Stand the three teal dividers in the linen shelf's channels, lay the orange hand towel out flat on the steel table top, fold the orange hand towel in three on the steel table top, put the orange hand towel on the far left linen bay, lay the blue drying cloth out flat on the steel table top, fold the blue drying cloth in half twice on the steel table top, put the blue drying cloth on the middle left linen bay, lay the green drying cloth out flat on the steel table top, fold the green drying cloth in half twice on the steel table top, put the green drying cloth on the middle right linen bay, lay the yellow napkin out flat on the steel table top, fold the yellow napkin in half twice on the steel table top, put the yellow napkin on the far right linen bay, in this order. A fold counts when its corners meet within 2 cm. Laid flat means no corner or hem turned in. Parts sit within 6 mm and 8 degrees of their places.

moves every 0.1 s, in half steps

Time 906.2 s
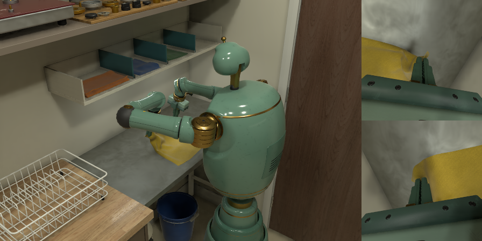C529 R490738698482597518579525444002e562711715 L456737649478597511421475556002e443671576

R524470481503502505500 L521470484503504505500
R523470484503504505500 L519472485503502505500
R521474484503502503500 L517474487503502505500
R517480487502502501500 L514480490
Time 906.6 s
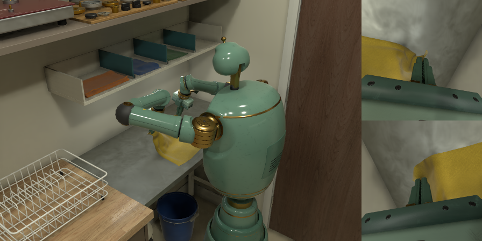C529 R495732695478595521577530443002e565705718 L460731646474595515423470557002e443666574

R512486491500502502500 L508488492500500502500
R507492496500500502500 L503494495500500502500
hold
hold
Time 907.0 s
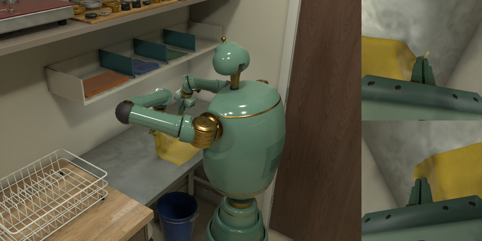C529 R497730694477595522576531443002e565704719 L461729645473595515424469557002e443665574

hold
hold
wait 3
B499500500
B490500500
